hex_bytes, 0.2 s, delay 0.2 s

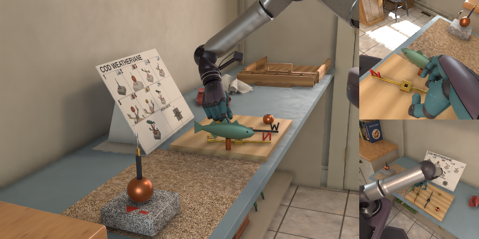R 141 378 1243, 37 93 -8, -22 0 -97, 22, tips 16 21 106, 17 73 108, 6 43 75, -10 40 66, -21 39 59. Base. Camera 1257, -1 28 96, 100 3 0

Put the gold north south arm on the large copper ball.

7EF8319148098137F1C37800800800800800800800800800800800800800800800800800800
